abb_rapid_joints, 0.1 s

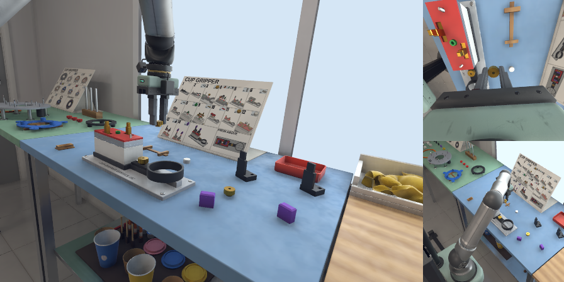R joints 8 36 46 89 -27 67 -47, 549 214 129, 0 0 -100, 100 0 0, 24. Torso joints 475. Base. Camera 114 -286 246, 79 56 -25, 59 -80 8
MoveAbsJ [8.2,36.3,45.9,89.1,-27.4,66.6,-46.7], vmax, fine, tool0;
g_MoveTo 24.3;
Set_torso [474.9];
Set_base [0.0,0.0,0.0];

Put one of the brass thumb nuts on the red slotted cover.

MoveAbsJ [7.9,35.8,50.3,88.9,-28.7,69.2,-59.1], vmax, fine, tool0;
g_MoveTo 0.0;
Set_base [0.0,0.2,0.0];
